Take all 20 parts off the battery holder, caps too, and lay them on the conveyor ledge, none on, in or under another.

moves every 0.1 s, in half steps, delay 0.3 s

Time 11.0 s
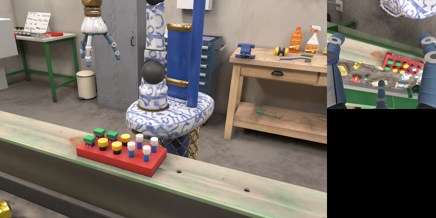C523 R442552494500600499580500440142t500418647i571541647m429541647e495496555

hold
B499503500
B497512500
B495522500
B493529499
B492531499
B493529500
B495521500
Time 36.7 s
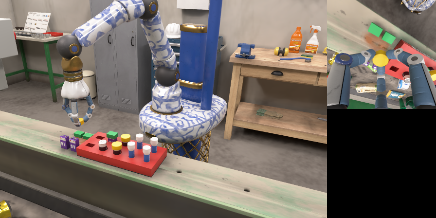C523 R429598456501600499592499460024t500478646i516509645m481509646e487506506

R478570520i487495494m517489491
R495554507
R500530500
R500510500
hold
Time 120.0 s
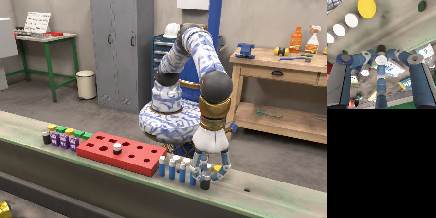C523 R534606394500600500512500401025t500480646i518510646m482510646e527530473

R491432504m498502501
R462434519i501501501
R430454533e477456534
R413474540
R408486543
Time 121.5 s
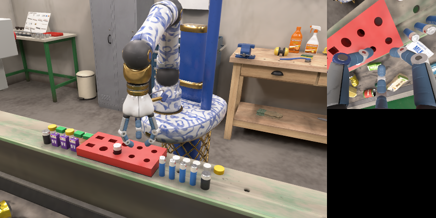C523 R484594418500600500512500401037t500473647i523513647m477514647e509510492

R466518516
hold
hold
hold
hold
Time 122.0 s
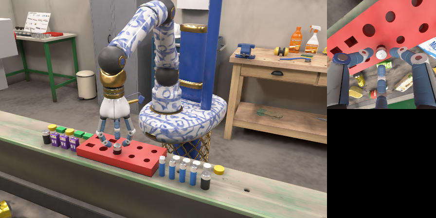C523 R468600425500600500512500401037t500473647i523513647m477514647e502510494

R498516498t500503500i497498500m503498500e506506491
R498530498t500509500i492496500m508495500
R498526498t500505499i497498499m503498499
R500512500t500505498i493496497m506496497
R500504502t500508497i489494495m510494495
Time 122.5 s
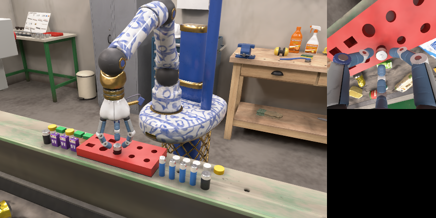C523 R468602425500600500512500401034t500475647i522513647m478513647e503510493

R500502500t500509497i488493495m511493495
R500494500i490494496m510495496
R500482500t500506497i492495496m507496497
R502454498
R509432496
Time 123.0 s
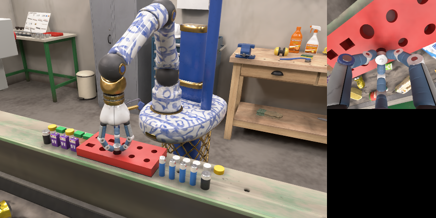C523 R468604425500600500512500401021t500481646i516509646m484509645e503511491

R536428483t500507497m508496497
R565436468t500508497i491494496m510495496
R587454460t500509496i489493495m511495495
R594468457t500510496i489492494m511494494
R594478455
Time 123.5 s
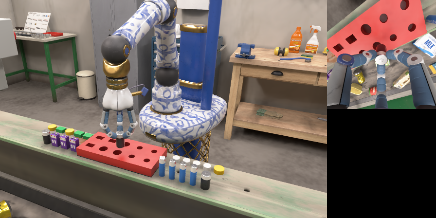C523 R473590422500600500512500401021t500481646i516509646m484509645e504509495

R597484453
R599490454
R599494454
R599498454
R597500453e542538461
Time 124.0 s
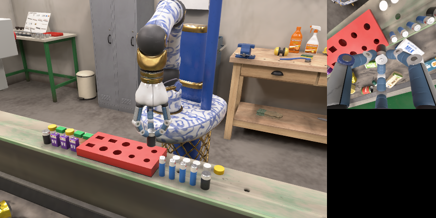C523 R498583411500600500512500401020t500481646i516509646m485509645e512511491

R597504453
R599510454
R596518455
R590528458
R569552469
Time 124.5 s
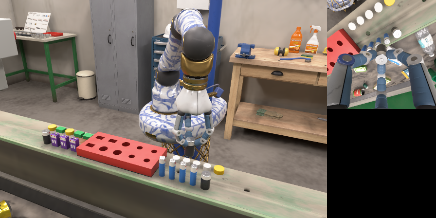C523 R525583398500600501512501401020t500481646i516509646m485509645e522521480

R543576480
R520584492
R507576497
R498552500
R498528502
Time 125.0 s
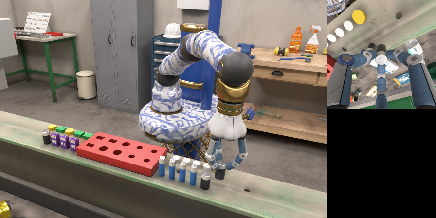C523 R543596390500600501512501401020t500481646i516509646m485509645e530537470

R498510502
hold
R500502500500502500500
hold
hold
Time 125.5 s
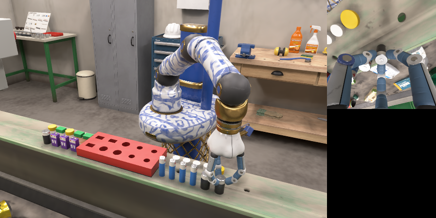C523 R543606390500600500512500401020t500481646i516509646m485509645e531537469

Rt500507497i491494496m507495497
R500500500t500503499i497498499m503498499
R500502500t500499500i501500500m500501500
Rt500499500i501501500m499501500
Rt500498500i502501500m499501500
R498498500t500498500i502501500m498501500
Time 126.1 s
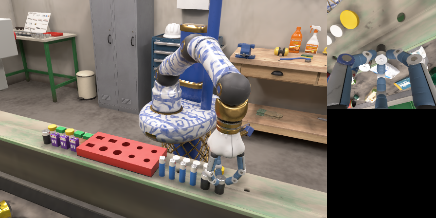C523 R543606389500600500511500401021t500481646i516509646m484509645e531537469

R498494500t500494500i505503500m495503500
R500486500t500492500i507504500m492505500
R500458500i507504500m493504501
R502428502t500496500m495503501
R507410518
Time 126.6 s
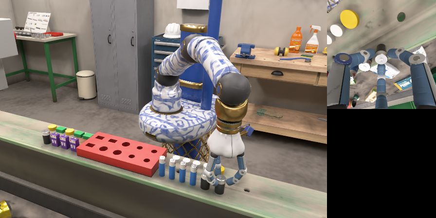C523 R543606389500600500511500401029t500477646i519511646m481511646e531537469

R516406536
R524416558
R528434565
R518462544
R507486518
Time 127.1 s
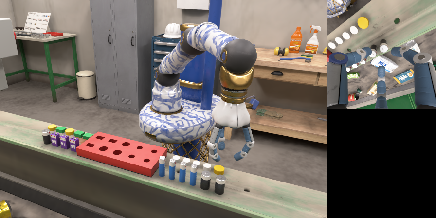C523 R545586394500600499511499401044t500470646i526515646m474515646e530532473

hold
hold
hold
hold
hold
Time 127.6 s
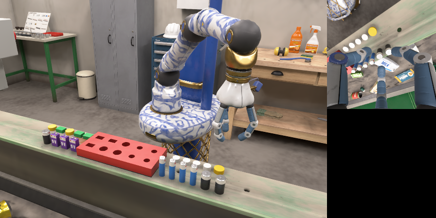C523 R548579402500600500511500401044t500470646i526515646m474515646e532522481

hold
hold
hold
hold
hold
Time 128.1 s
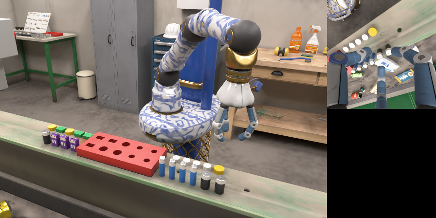C523 R548579402500600500511500401044t500470646i526515646m474515646e532523481

hold
hold
hold
hold
hold
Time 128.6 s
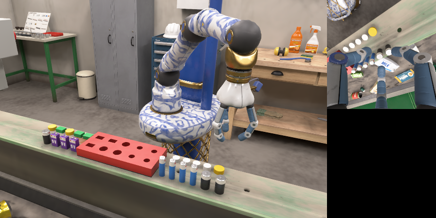C523 R548579402500600500511500401044t500470646i526515646m474515646e532523481

done
